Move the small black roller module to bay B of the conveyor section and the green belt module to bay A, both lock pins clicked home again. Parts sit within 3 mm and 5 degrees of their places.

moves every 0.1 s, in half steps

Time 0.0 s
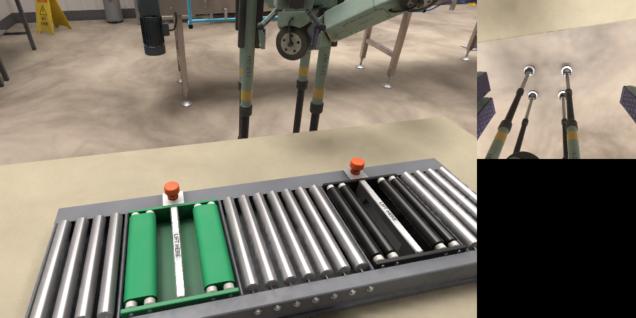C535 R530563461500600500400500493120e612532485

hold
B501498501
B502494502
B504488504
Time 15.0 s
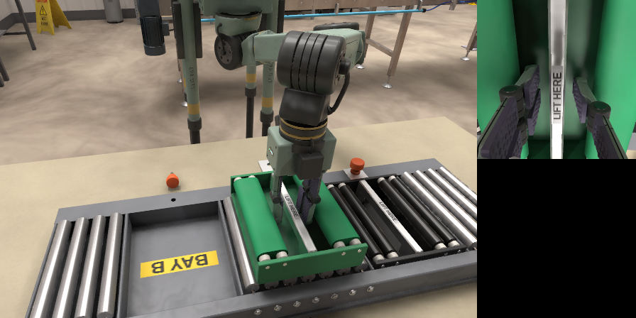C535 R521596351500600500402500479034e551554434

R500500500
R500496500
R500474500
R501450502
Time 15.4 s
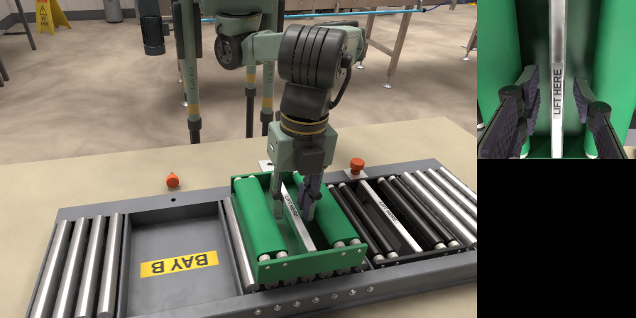C535 R521592351500600500402500479035e551553434

R508430516495500498500
R519426531487500498500
R537450557479500495500
R548484579472500494500
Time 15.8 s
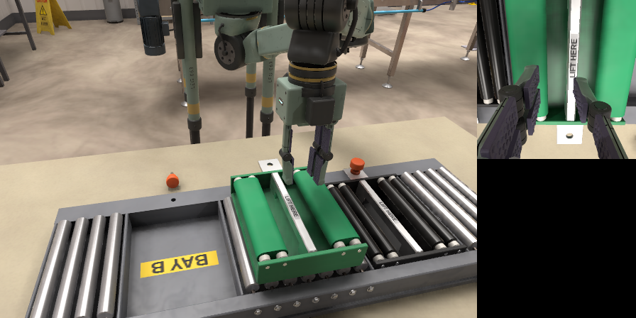C535 R526580360503599489402500479035e557546442

R556502590469500493500
R556502593470500495500
R555504591470500495500
R555506591468500494500
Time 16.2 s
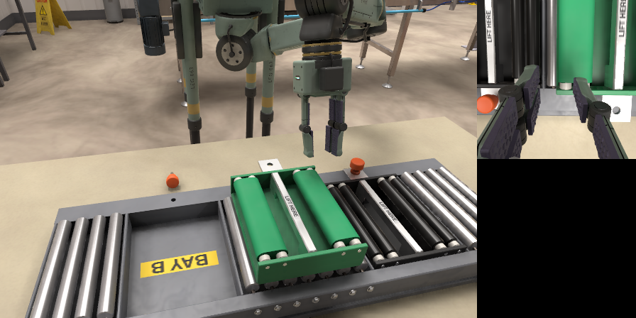C535 R538581379508594466402500479035e577548469

R556510590468500494500
R554514582468500494500
R555526570467500493500
R551534554467500493500
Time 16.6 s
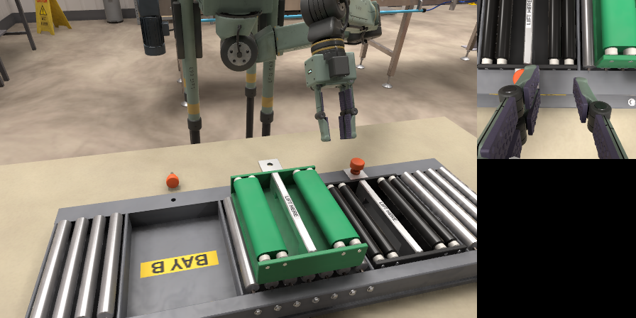C535 R549585396513581443402500478035e588558500

R549542542465500494500
R544546531465502494500
R534544523472500494500
R524534512479500495500
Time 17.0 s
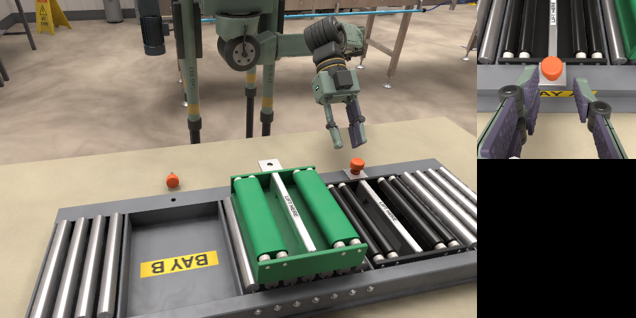C535 R557593401516567427402500479035e588578523

R512518505
R505506502497500499500
R500500500
hold
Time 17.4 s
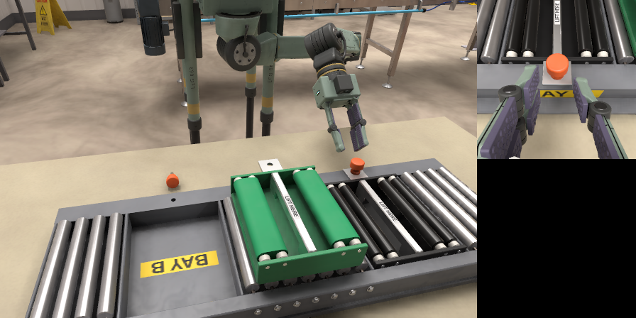C535 R559595402516563424402500479035e587583526

R500502496498500501515
R504510478493500499500
R508520460490500498500
R508522455492500497500
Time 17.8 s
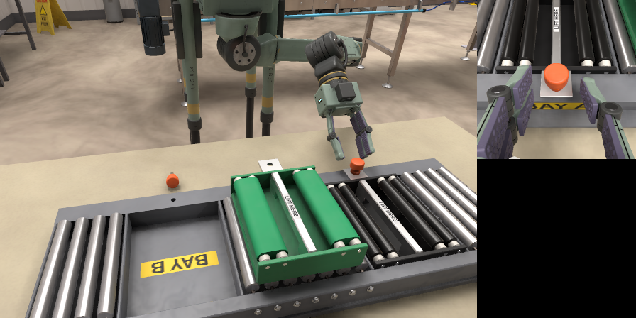C535 R560598396517559421402500479050e587586524

R506514465495500498500
R504506482
hold
hold
R500500500
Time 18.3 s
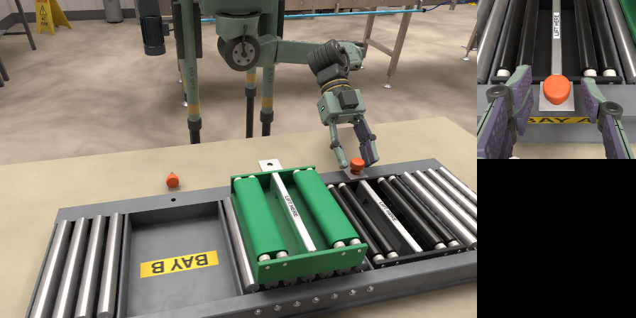C535 R560600393517558420402500479050e587588521

R500500500498500501466
hold
R500500500
hold
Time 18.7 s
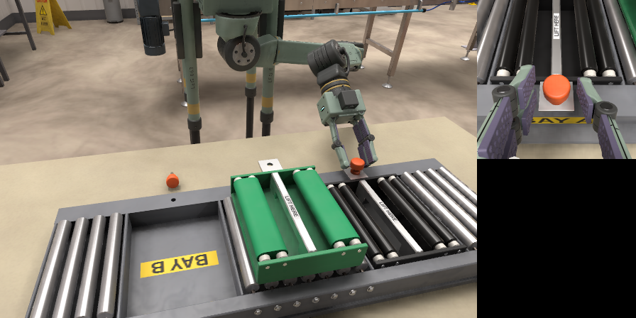C535 R560600393517557420402500479039e587589521

hold
hold
hold
hold
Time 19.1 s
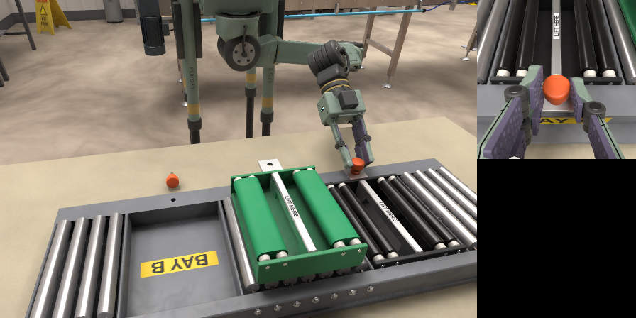C535 R560600393517557420402500479027e587589521

R500496500
R500482500
R500462500
R498440505502500499500
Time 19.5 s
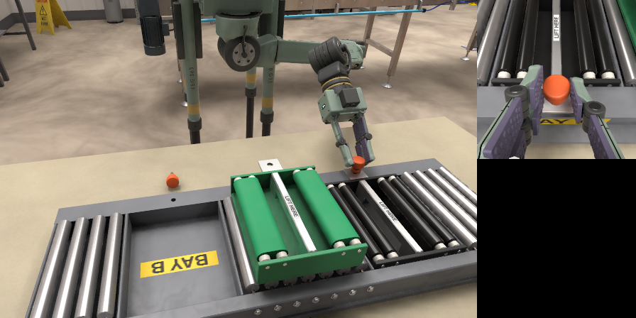C535 R560597392516558421402499479027e588586520

R497430511507500501500
R495462521521500505500
R495490530531500507500
R494504535535500506500
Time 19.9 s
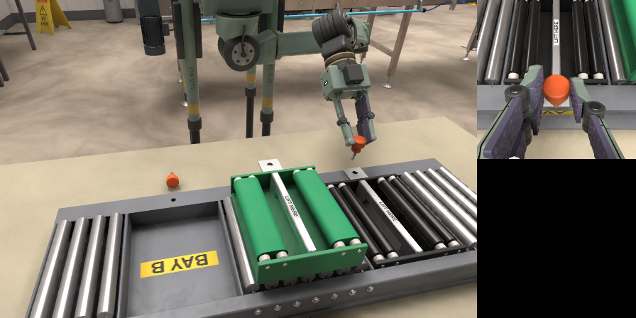C535 R560588397515568429402500479026e588573518

R492506536538500507500e499452476
R492510536540500508500
R494512535540500508500
R493514531539500506500
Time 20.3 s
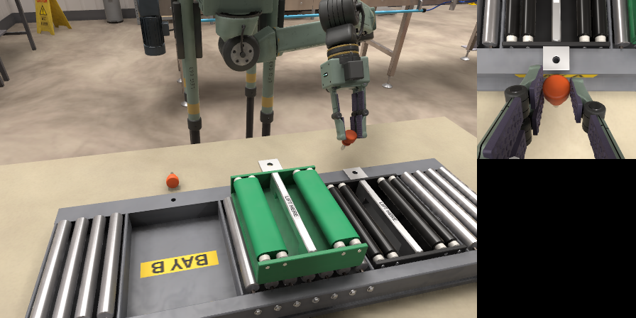C535 R558590404510586450402500479027e588563513

R494518528538500507500
R495522525538500507500
R496524522538500507500
R496526518540500508500
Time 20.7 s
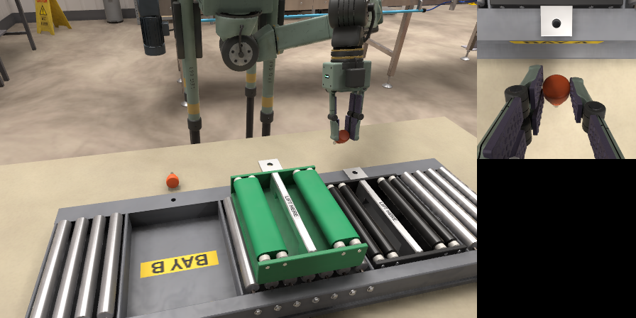C535 R557594410505597475402500479027e587557506

R497530515539500509500
R498536513538500507500
R498538510537500506500
R498540505538500507500
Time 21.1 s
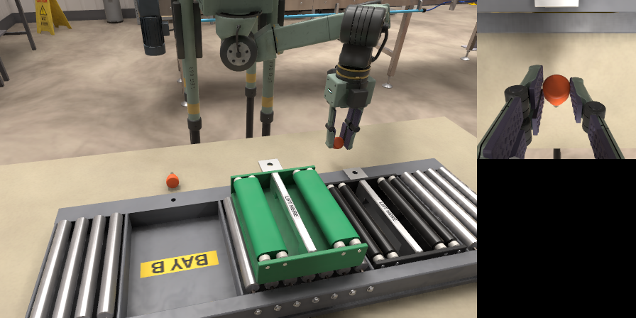C535 R556600412500600499402500479027e586555495

R499544503538500507500e489492440
R499546503538500507500e484482443
R499542503532500506500e485492447
R499538503522500502500
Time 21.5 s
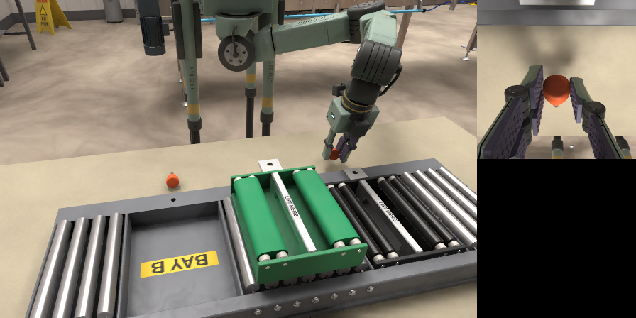C535 R556609413494596527402500479027e584554482

R500532500510500502500
R500520500503500501500
hold
hold
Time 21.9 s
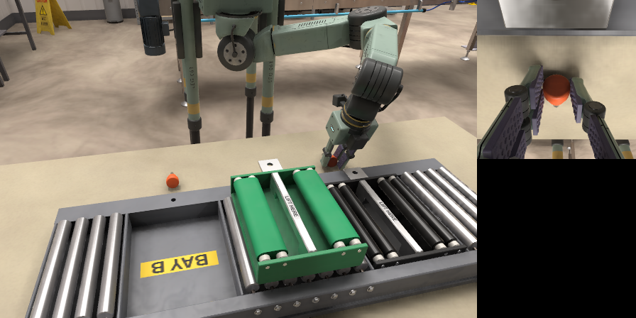C535 R556615413493594534402500479027e584556480

R500502500500500500510
R500502500500500500508
hold
hold
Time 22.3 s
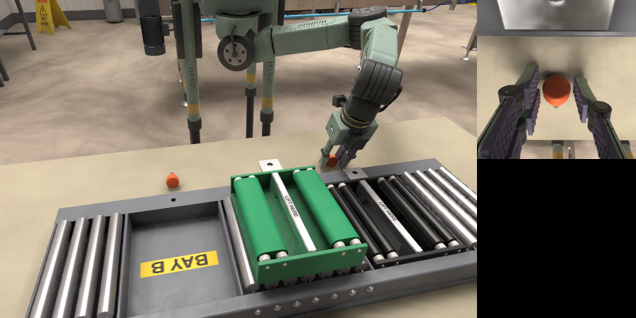C535 R556615413493594534402500479035e584556480

R500494500
R500472500495500498500
R501444497487500498500
R502416487482500496500
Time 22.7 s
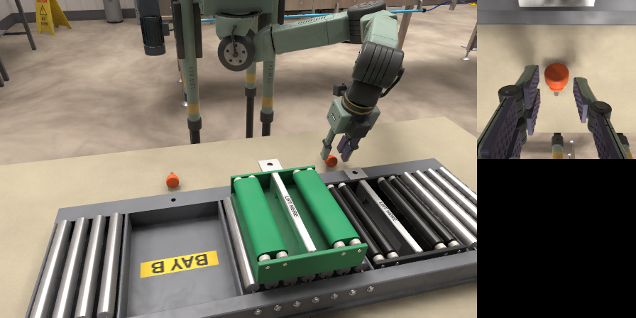C535 R556607413494596529402500479035e584553482

R507410469479500495500
R514428436480500497500
R520458408480500497500e479482452
R520484392485500497500
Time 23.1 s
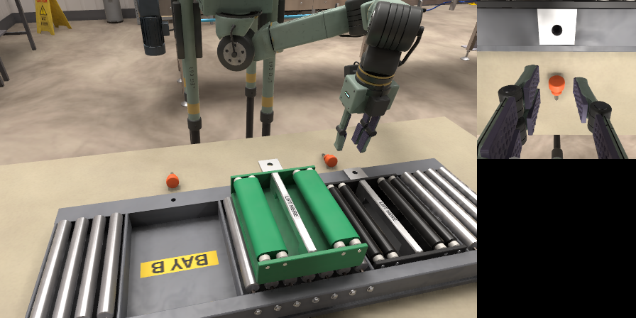C535 R559594398497599514402500479035e581547478

R522496387486500496500
R522504387487500498500
R524506386485500497500
R524510390486500496500
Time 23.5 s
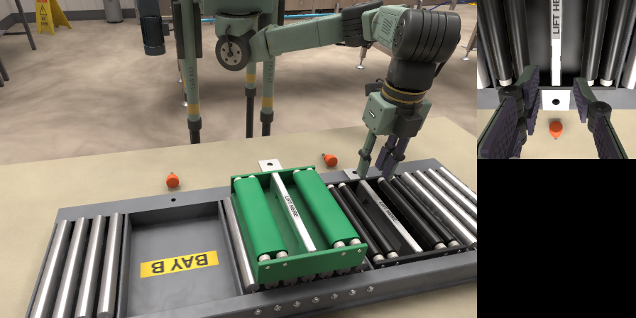C535 R564594375498600506402499479035e574549462

R522516396486500496500
R515538426489500497500
R509558457
R504564482
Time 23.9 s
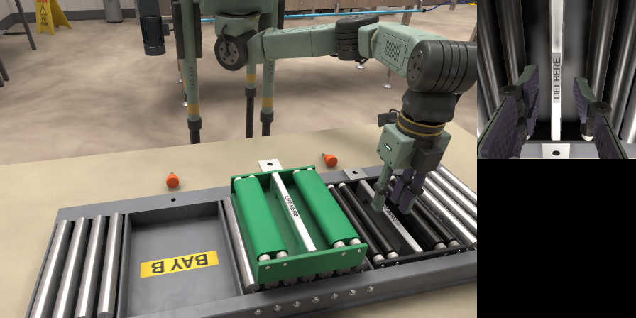C535 R567602361499600501402499479035e568554450

R501556493
R500534500
hold
hold
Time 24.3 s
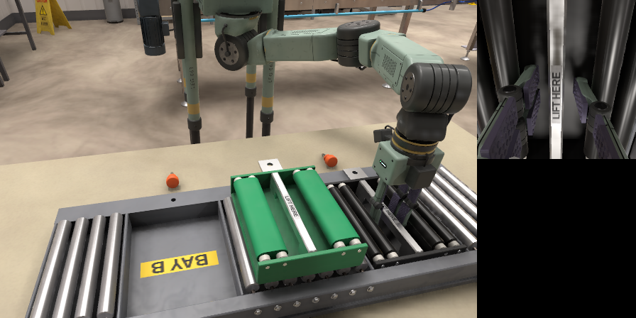C535 R567608361500600500402500479035e569558450

hold
R500502500500500500465
hold
R500500500
hold
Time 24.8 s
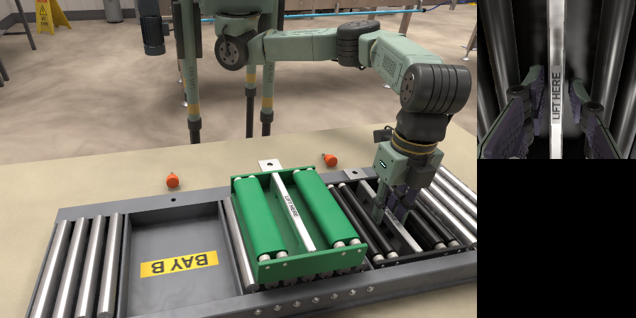C535 R567608361500600500402500479020e570558450

hold
hold
hold
hold
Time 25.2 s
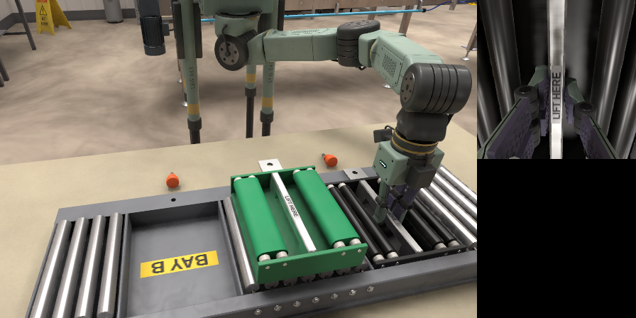C535 R567608361500600500402500479014e570558450

R500488500
R500466500
R500438500
R498414501
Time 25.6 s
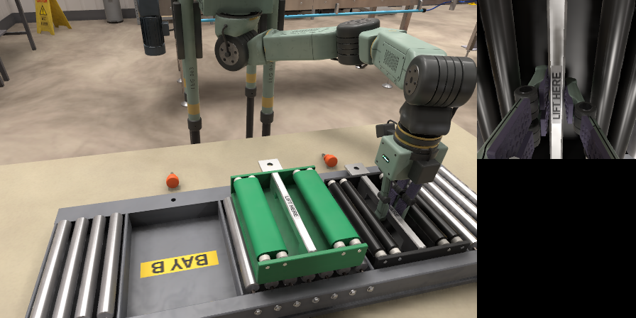C535 R567603361499600501402500479013e568555450

R497396499
R496386500
R476398497
R443424490
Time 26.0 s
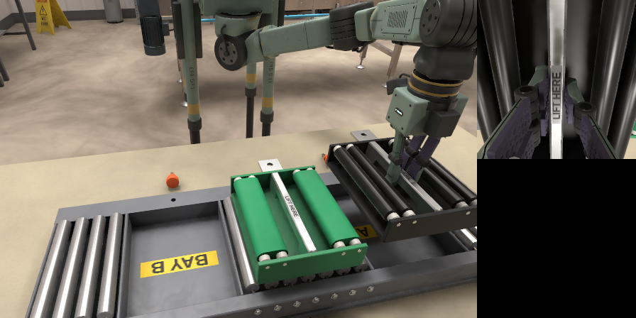C535 R566583361499600500402499479013e562546447

R414456482
R397478480
R392490480
R392494480
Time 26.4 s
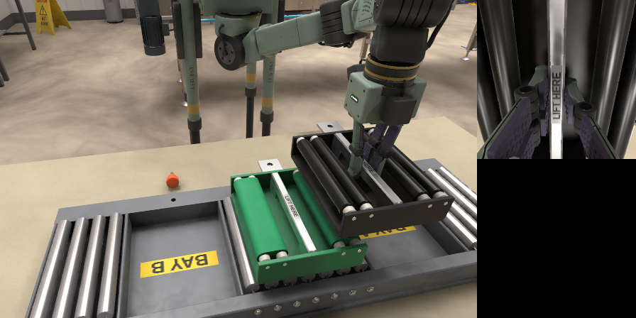C535 R546578356500600500402500479013e555543442

R391494478
R394492479
R392492480
R392492480
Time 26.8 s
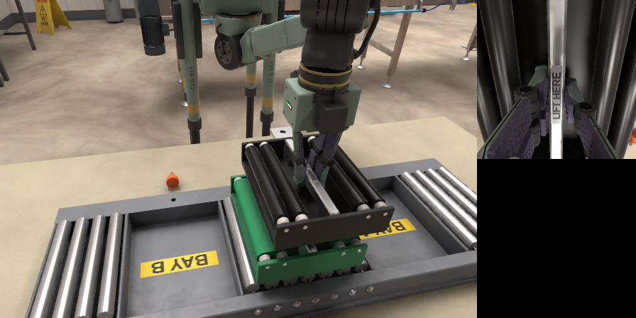C535 R523578351500600501402500479013e546543434

R392494480
R392492480
R392492480
R392492480
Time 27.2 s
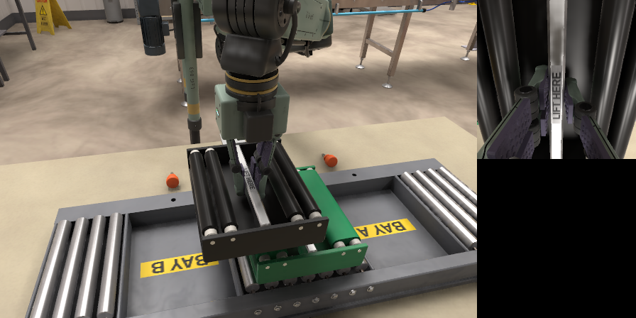C535 R500578346500600501402500479013e531543427

R397496480
R394498479
R410520484
R436556491
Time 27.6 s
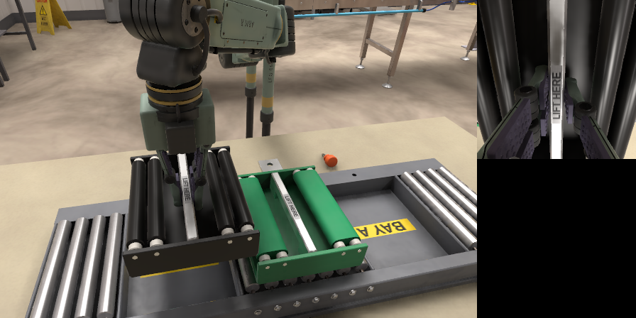C535 R478580342500600501402500479013e514545421

R472576494
R492568497498500501500
R500542500e521514500
Re508500503
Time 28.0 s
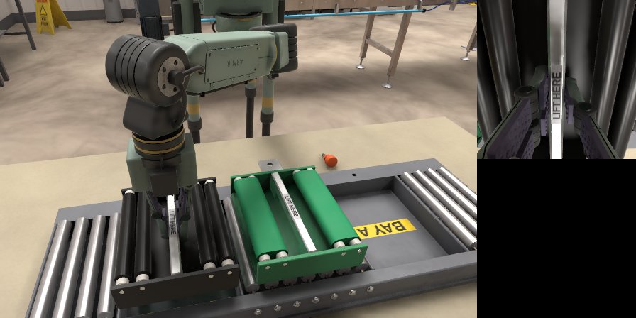C535 R474595341500600500402500479013e517551419

hold
R501490502
hold
hold
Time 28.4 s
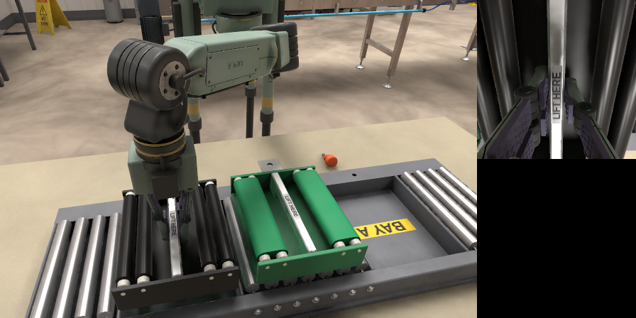C535 R474596341500600500402500479013e517551419

hold
R502490504
hold
hold
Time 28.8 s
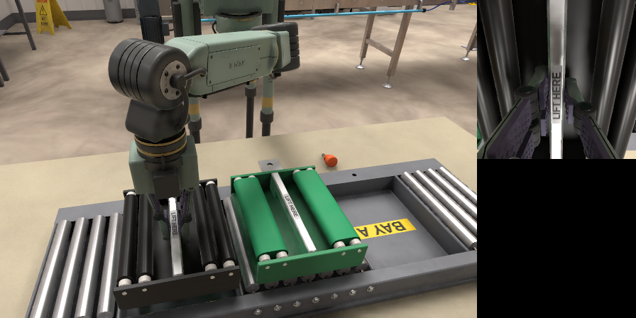C535 R475596341500600500402500479013e517551419

hold
R499502503
R499514503
R501522502
R500522500
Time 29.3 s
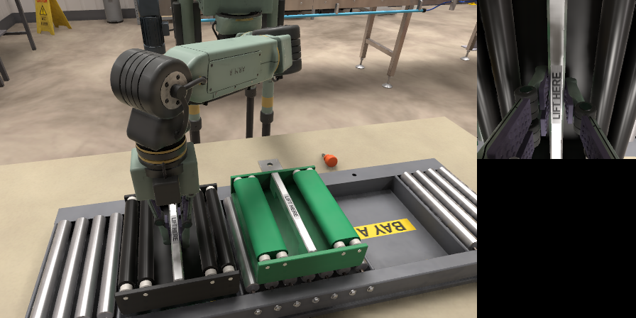C535 R474599341500600500402500479013e519552419

R500528500
R501532502
R501528502
R501516502
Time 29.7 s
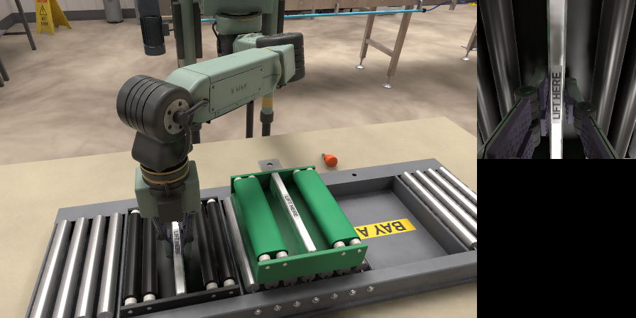C535 R475606341500600500402500479013e520556419

R499502503
hold
hold
R498502501500500500521
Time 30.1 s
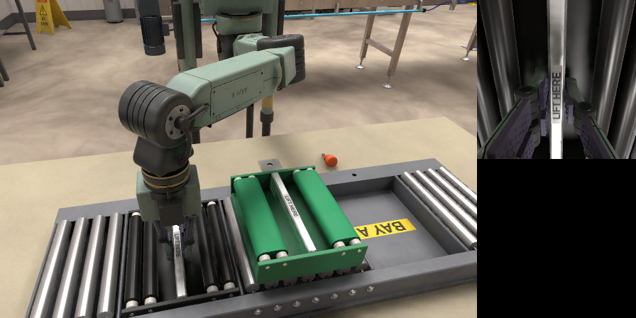C535 R475608341500600500402500479013e521557418

hold
hold
hold
hold
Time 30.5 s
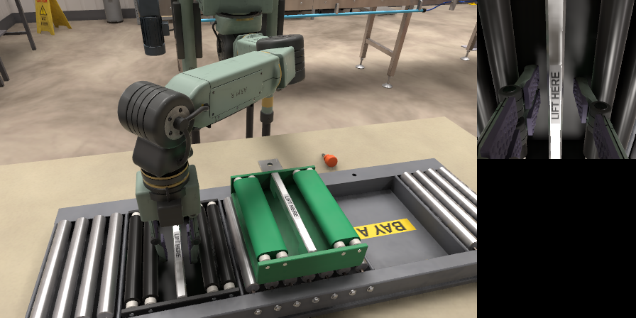C535 R474608341500600500402500479035e521557418

hold
R500486500
R501458502
R498432517503500501500
R491422543505500502500
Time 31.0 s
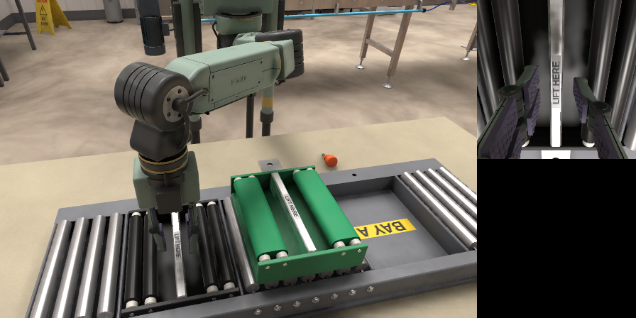C535 R474601342499600500402500479035e520553419

R485436571510500502500
R482468595514500501500
R480492608517500502500
R478500613518500504500
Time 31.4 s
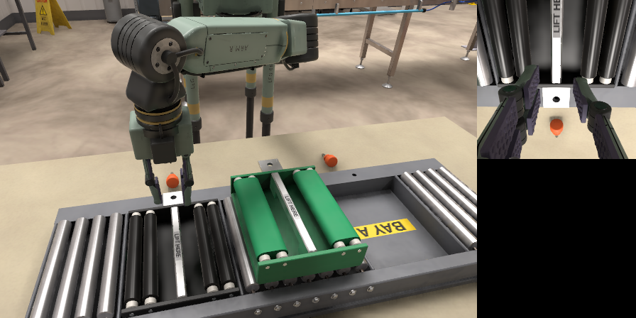C535 R470592361498600508402500479035e529548424

R477498616518500504500e544492520
R477500616518500504500e540492520
R477516607521500505500e531506511
R480544594525500505500
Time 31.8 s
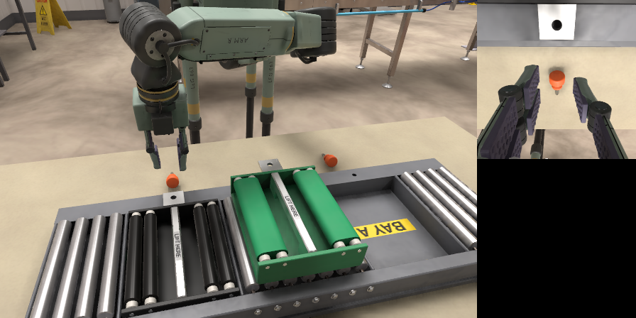C535 R465593384495598520402500479035e538547428

R486562568525500505500
R494568535521500505500
R498552513515500503500
R499526503
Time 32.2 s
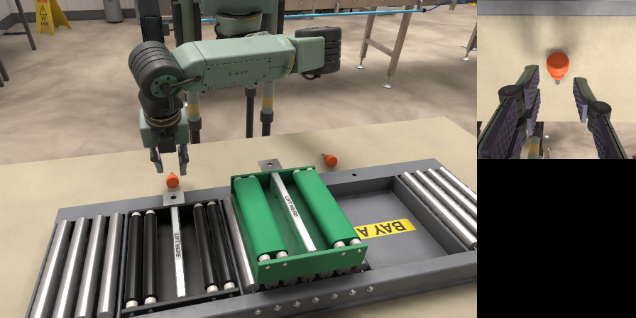C535 R463604393493594532402500479035e540555426

hold
R500500500
hold
hold
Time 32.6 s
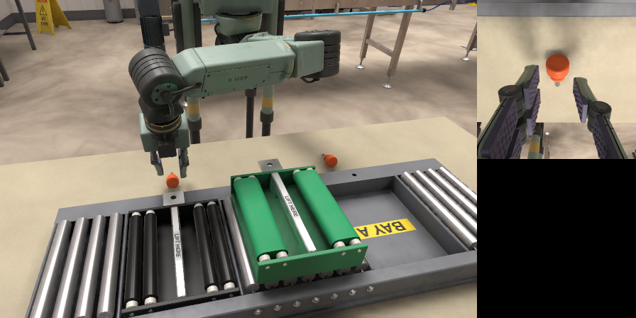C535 R463606394493594534402500479035e540556426

hold
R499500498
hold
hold
hold
